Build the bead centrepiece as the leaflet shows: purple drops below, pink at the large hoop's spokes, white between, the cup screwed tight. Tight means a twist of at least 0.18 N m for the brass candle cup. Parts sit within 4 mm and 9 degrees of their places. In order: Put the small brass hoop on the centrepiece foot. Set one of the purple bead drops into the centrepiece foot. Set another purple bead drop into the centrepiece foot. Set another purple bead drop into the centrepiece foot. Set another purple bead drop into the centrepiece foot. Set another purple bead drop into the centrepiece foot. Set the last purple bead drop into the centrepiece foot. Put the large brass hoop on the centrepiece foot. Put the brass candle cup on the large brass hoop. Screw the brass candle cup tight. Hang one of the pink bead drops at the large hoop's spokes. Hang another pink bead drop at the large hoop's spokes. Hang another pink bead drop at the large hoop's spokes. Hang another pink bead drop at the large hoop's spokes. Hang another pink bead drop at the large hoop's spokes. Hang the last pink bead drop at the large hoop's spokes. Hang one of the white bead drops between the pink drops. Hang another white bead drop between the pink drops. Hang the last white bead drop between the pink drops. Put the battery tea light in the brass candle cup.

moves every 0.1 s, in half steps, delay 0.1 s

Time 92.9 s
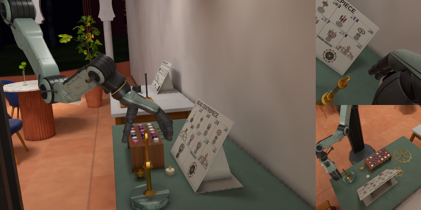C514 R485584484500600500598500519115t519487648i527625649m505626650r484626645e400551533

hold
Rm500498500
Ri497500500m500477498r500488501
Ri495500500m501448482r500451492
Ri493500499m502437455r502431465
Rm502456451r503443438
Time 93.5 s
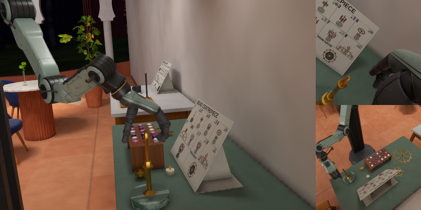C514 R485584484500600500598500519097t519487648i523624649m506583638r483589642e400551533

Rm502482467r504475447
Rm501496487
Rm500498492r500500492
Rt500501500i500503499m500500494
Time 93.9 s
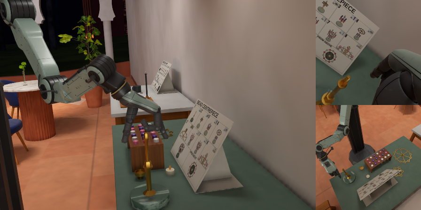C514 R485584484500600500598500519080t520487647i520621650m508553595r487548581e400551533

R500494500
R500484502t500503501i500501500
R503468506502504500500t500502501i500502500
R504452510504508501500t500502501i499500500
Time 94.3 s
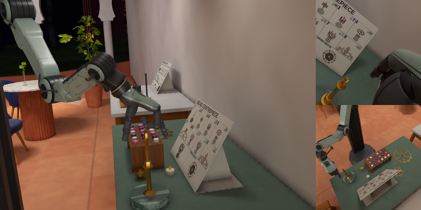C514 R485582485500600501598500519079t520489648i520622650m508553590r487548580e400551533

R505440519504512501500t500504501i500498501
R505434534506516501500t500508502i500493502m500500498r500500498
R503442544506518501500t500502500i500498500m500499500r499500500
R502458550506518501500t500502501i500496501m500499500r499500500
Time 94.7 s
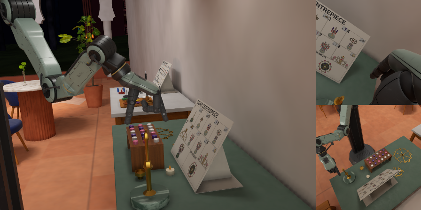C514 R487569490500600505600499508070t520495650i519617651m508553589r487548579e402550534

R503476544504514501500t500508502i500491502m500500497r500500498
R502488528502508502500t500499499i500504498m500501500r501500500
R502494514502504500500t500504501i500501500m500501500r501500500
Rt500513501i501490501m500500498r500501498
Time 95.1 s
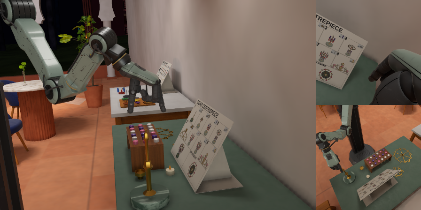C514 R487564499500600507600500499065t520498650i520612652m508553588r487548578e402552538

Rt500526502i501478502m500500496r500500496
Rm500500496
Rt500483497i499518497m500500504r500499503
R499498506500502500500t500481498i499519498m500500504r500500503
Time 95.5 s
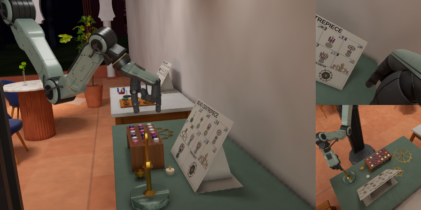C514 R487564499501600507600499499033t520520652i521593654m508553584r487548575e402552538

R500498514502504500500t500497497i499504497m500500504r500500504
R500496528504510499500t500497499i500503499m500500501r500500501
R501492544504516499500t500491499i500510498m500500501r500500501
R504490562506520501500t500490499i500508498
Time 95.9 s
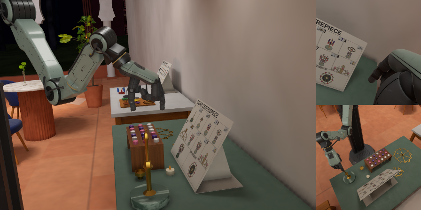C514 R487563503501600509600499493057t520505650i519610651m508553589r487548579e402554540

R504488574508524501500t500495499i500504499
R505488580508526499500t500501499i500499499
R505492582508526499500t500502500i500497500
R505494580508524499500t500511501i501487501m500500498r500500498
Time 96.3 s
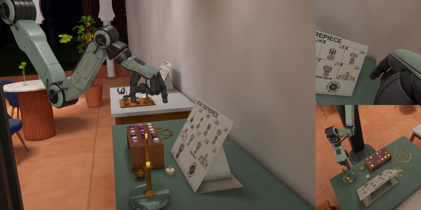C514 R488560520504599514597499474066t520498649i519615650m508553589r487548580e400559550

R505496580508524497500t500501500i500498500m500500501r500500501
R505500580508522497500t500501500i500499500m500500501r500500501
R505502580508522497500t500496499i500503499m500500501
R507504580506522497500t499500500i500499500
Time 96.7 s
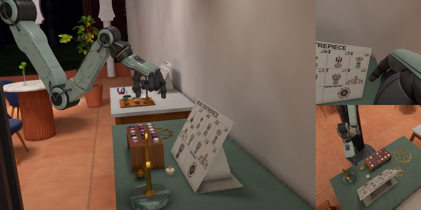C514 R490560538510598518590499456060t520502649i520610650m508553590r487548580e398563561

R507506582506520497500t500505500i500495500m500500498r500500498
R509508582508520497500t500501500i500499500m500500499r499500500
R511510581508520497500t500503500i500496500r500500499
R510510579506520497500t500499500i500502500m500500501r500500501
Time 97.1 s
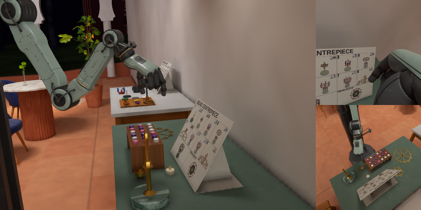C514 R492561556516596521581499442057t520504649i520607650m508553589r486548579e395567571

R508512578505518495500t500500499
R507514570505516495500
R508514562506514497500
R507510545504510497500t500500501
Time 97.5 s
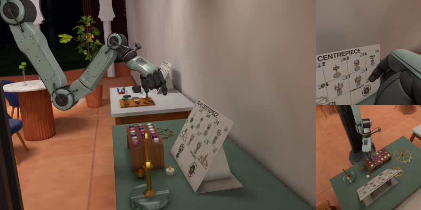C514 R494564573522595522572499431057t520504648i520608650m508553589r487548580e393568580

R505506530502506498500t500500501
R502504516
hold
hold
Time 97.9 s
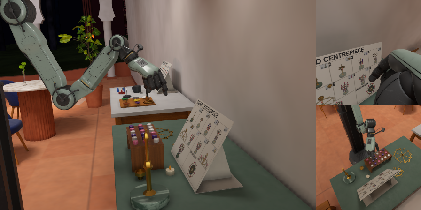C514 R495565578524595522569499428057t520504649i520608650m508553589r487548580e392569583

R498498502t500499500
R500500510t500500499i500499500
R499500520502504500500t500504500i500495500m500500499r500500499
R498502539502508498500t500499500i499500500m500500501r500501500
R501502557502510498500t500501500i500501500r500501500
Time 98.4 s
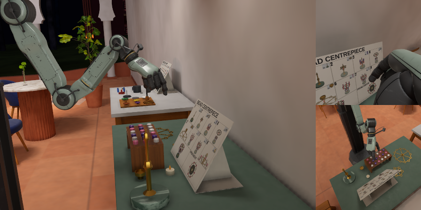C514 R495565581524594523568500427056t520505649i520607650m508553589r487548580e392569584

R503504572504512497500i500501500r500500501
R508508580503514495500
R515512583503516495500t500503500i500497500m500500499r500499500
R519514584503518495500t500507500i500493500m500500497r500500497
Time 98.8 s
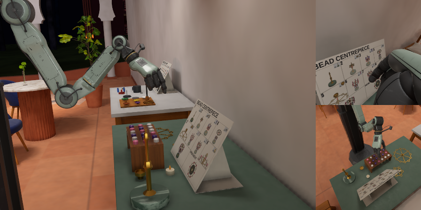C514 R496566595529593522561499421055t520506649i519607650m508553590r487549580e391569591

R525520583503518495500t500501500i500499500m500500499r500500499
R531524578503520493500t500499500i500501500m500500501r500500501
R538526573505522493500t500498500i500502500
R545528568505522493500t500501500i500499500
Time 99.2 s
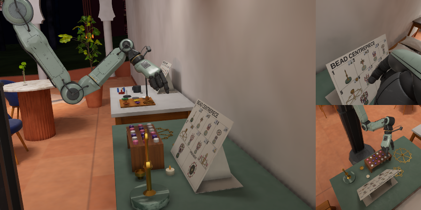C514 R502570613536591519549499413050t520509649i519604650m508553589r487548579e395566600

R552532559503522493500t500504500i500497500m500500499r500500499
R555536552503520493500t500502500i500499500m500499500r500500499
R556536546503518493500t500502500i500499500m500499500
R557534538503518493500m500500501r500500501
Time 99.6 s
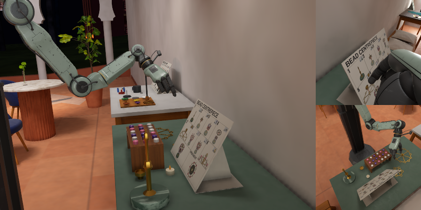C514 R513577627543589514533499406047t520511649i519602650m508552589r487548579e403559609

R553532530501516496500i500499500m500501500
R550532522501514496500t500506500i501495500m500500498r500500499
R539524514501510496500t499500500i500499500m500500499r500500499
R525514506502506498500t500499500m500500501r500500501
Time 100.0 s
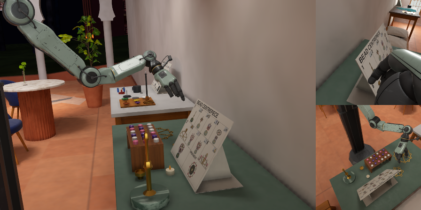C514 R525585634548587509520499402045t520513649i520601650m508553589r487548580e413550616

R512506500m500500501r500500501
Rt500499500
hold
hold
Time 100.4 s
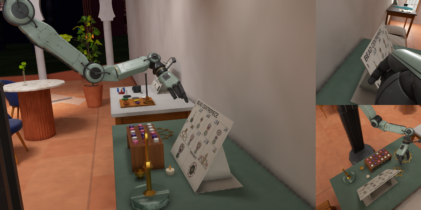C514 R529587635549587508517500402045t520512649i520601650m508552590r487548580e416546618

hold
R500506500
R500516500e500516500
R500530500e500534500
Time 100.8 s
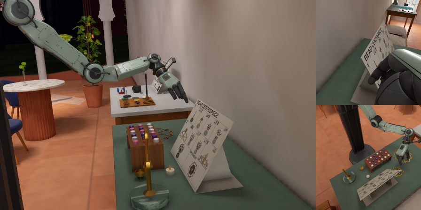C514 R529588635549587509518500402045t520512649i520601650m508552590r487548580e416546618

R500542500e500544500
R502552500e500544500
R500554500e498544500
R500544498e498542500
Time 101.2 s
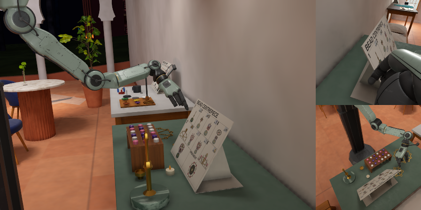C514 R529598635549587508518500402045t520512649i520601650m508552590r487548580e416555618

R500538500e500540500
R500538500e500540500
R500540500e498542500
R500542500e498542500
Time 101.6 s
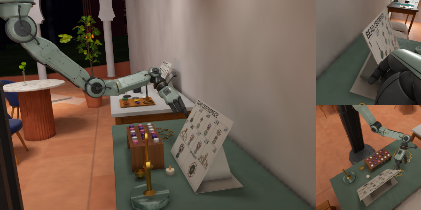C514 R529608635549587509518500402045t520512649i520601650m508552590r487548580e416564618

R500542500e498542500
R500536500e500542500
R500526500e500540500
R500512500
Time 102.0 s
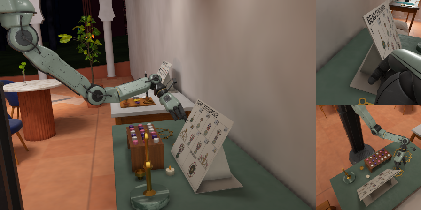C514 R529616635549587509518500402045t520512649i520601650m508552590r487548580e416574618

hold
hold
hold
hold
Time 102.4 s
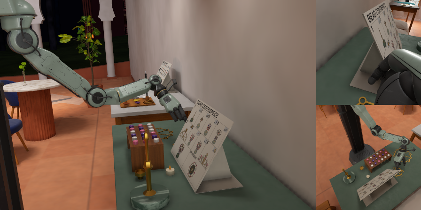C514 R529617635549587509518500402045t520512649i520601650m508552590r487548580e416576618

R500506498
R500514498t500501500i500499500
R500524498t500504500i500498500r500500499
R500534500t500508500i500493500m500500497r500500497
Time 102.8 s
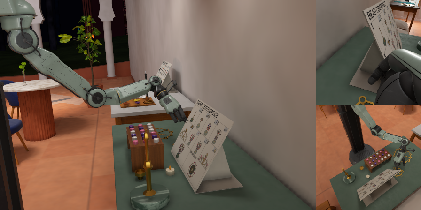C514 R529619635549587508518500402045t520512649i520601650m508552590r487548580e416576618

R500546500t500501500i500498500m500501500r500501500
R500552500m500500501r500500501
R500548500
R500538500t500499500
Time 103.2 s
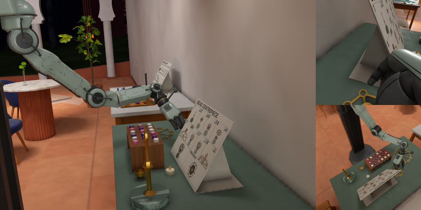C514 R529629635549587508518499402041t520515649i520598650m508553589r487549579e416576618

R500526500
R500514500
R500506500
hold
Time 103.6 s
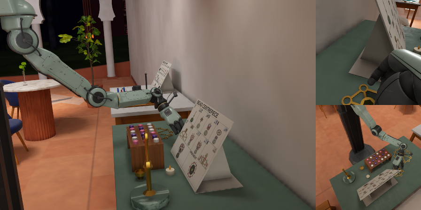C514 R529635635549587508518500402041t520514649i520598650m508552590r487548580e417576618

hold
R498502498i500499500
R498506498t500501500
R497510496t500504500i500497500m500500499
R495514495t500501500i500499500m500501500
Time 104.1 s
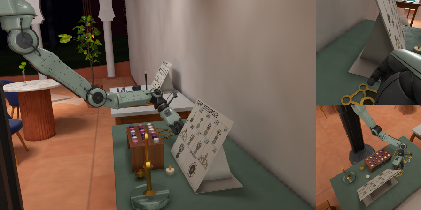C514 R529635634549587509518500402041t520515649i520597650m508552590r487548580e417576618

R495522493t500502500i500497500m500501500
R495526493t500509499i501491499m500500498r500500498
R497526494t500503500i500498500m500499500r500500501
R497526496t500505500i500495500m500499500r500500499
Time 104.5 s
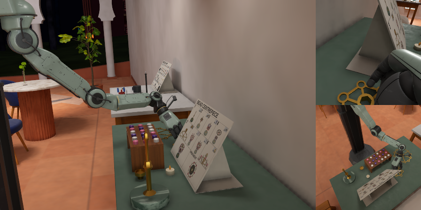C514 R528640633549587509518500402031t520521648i520590650m508553588r487548579e416577617

R498522498t500498500i499502500m500500501r500500501
R498518500t500499500i499500500
R500512500i500502500
R502506500
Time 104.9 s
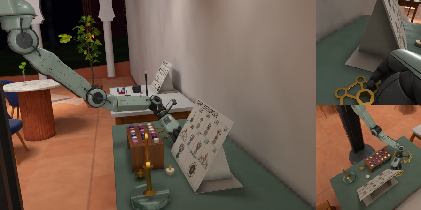C514 R527645632549587508518500402032t520521648i519591650m508552589r487548580e417576617

R502502500
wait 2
Rt500504500i500497500
Rt500507500i500493500
Rt500510500i500490500
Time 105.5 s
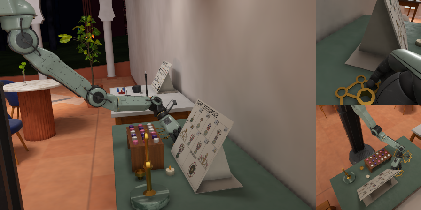C514 R528646632549587508518500402031t520521649i520591650m508552589r487548580e417576618

Rt500503500i500496500
Rt501515497i502485497m500500498r500500498
Rt502528491i504473491m500500496r500500496
Rt503534488i505467488
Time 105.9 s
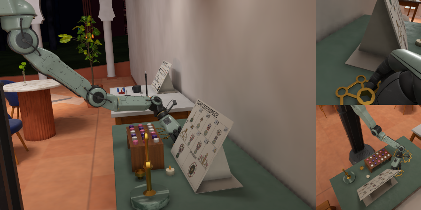C514 R528646633549587509518500402019t520529648i520583650m508552589r487548579e417576618

Rt503532489i505469489m500500496r500500496
Rm500500496r500500497
Rt503529491i505471490m500500496r500500497
Rt503526492i504474492m500500496r500501497
